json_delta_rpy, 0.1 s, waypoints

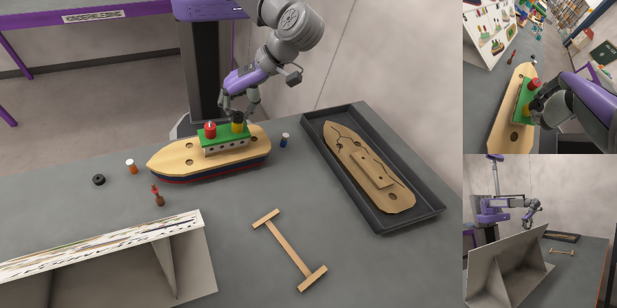R 669 16 171, 1 1 -100, -17 -99 -1, 22, tips 15 29 122, 24 65 123, 6 66 123, -8 29 64, -17 31 56. Base. Camera 1102 -79 574, -61 11 -79, 17 99 1

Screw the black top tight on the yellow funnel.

{"arm": {"position": {"x": -0.1, "y": -0.2, "z": -0.3}, "rotation": {"roll": -0.3, "pitch": 1.0, "yaw": -23.8}, "grip": 0.07, "thumb": {"thumb_x": 0.5, "thumb_y": 6.5, "thumb_z": -2.0}, "index": {"index_x": -0.5, "index_y": -2.0, "index_z": -0.5}, "middle": {"middle_x": 0.0, "middle_y": -3.5, "middle_z": -1.5}, "ring": {"ring_x": -0.2, "ring_y": -0.2, "ring_z": -0.3}, "little": {"little_x": 0.4, "little_y": 0.0, "little_z": 0.3}}, "base": {"forward": 0.4, "left": -0.3, "turn_left": 0.0}}
